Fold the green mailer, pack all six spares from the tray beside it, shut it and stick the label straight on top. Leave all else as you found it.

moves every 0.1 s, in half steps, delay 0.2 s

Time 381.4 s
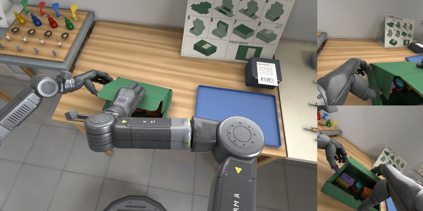C563 R472645325508595529528469591096t515487623i521605624m504607625r487607622l472603603e539605279 L447660352569570482479496402058t521491624i521419625m504417626r487416622l473413609e365628271

R500554488503500499500 Li500501500r500509500l500509500
R501562491503500499500i500495502m501493502 Lt495498500
R502568494501498498500i500492503m501489503r500493502 Li500501500
R503574495497498498500i500489505m501486504r500490503 Lt495499500
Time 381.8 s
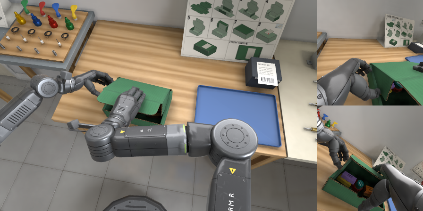C563 R472650324510592538528461588096t515488623i521614621m504615623r487613619l472605602e538608279 L447660352569570482479496402056t520490625i521419625m504419626r487423622l473420610e365628271

R503574495491498499500i500486506m501484504r500489504
R503574495487498501500i500483507m501483505r501487505l499496502 Lt496501500i500497500m500497500r500491500l500491500
R501502506497500501500t500503501i500477508m501477504r501483505l499494504 L501504506t496502500i500496500l500492500
Ri500474509m501475504r500481505l499493505 Lt495503500i500495500l500494499
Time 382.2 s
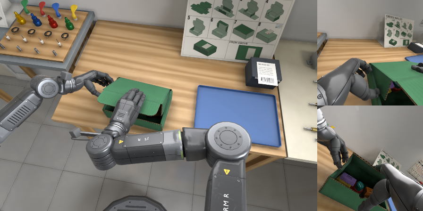C563 R472652325514587547527451583096t515487623i521617619m504616622r487614619l472609599e536610279 L447660351569571483479497402054t518489625i521419625m504419626r487424622l473421609e365628272

Ri500475507m500476503r500482503l499493504 Li500497500
Rm500488501r500499500l500499501 Lt493500499i500499500l500499500
Ri500493501m500493500r500507498l500501499 L500502496t493498499i500501500
Ri500495501m500496500r500508498 Lt492498499
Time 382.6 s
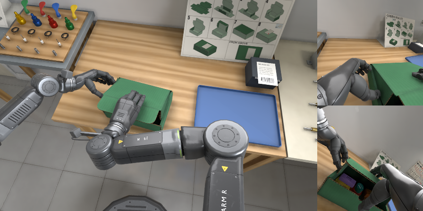C563 R472652326514587548527450583091t515489623i521596627m504595626r488595623l472601604e536610279 L447660352569570482479495402063t518493625i521415625m504416626r487416622l473413609e365628272

Ri500497501m500498500r500505499 Lt493498500
Ri500499501m500499500 Lt493497500
Rt500502500i499500500m500501499 Lt493497500
Ri500501500m500502500
